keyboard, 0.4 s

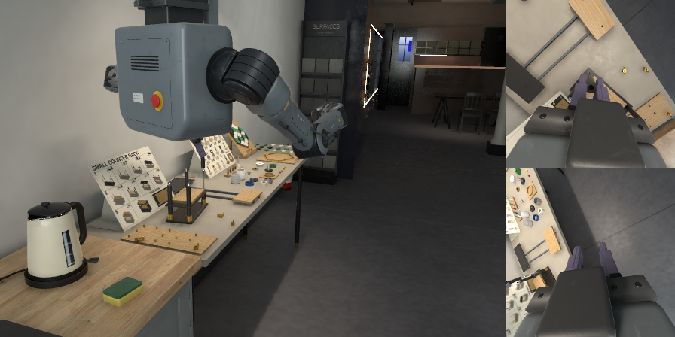R 275 369 1619, 7 81 59, 78 33 -54, 33. L -230 437 1844, 35 92 17, 35 4 -93, 18. Base. Camera 690, 0 26 96, 100 -2 0

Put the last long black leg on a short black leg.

R> x1 L> d1 f8 w1 x18
